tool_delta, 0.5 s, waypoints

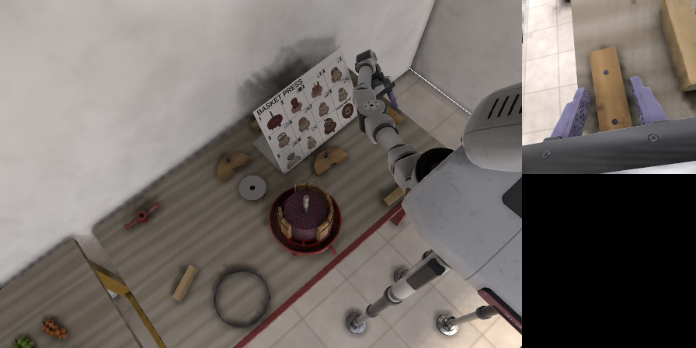R 411 1404 957, 46 71 -54, -77 0 -64, 51. Base. Camera 2147, -7 90 44, 100 8 0

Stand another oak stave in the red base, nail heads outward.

R500500500500500500480 B500500500
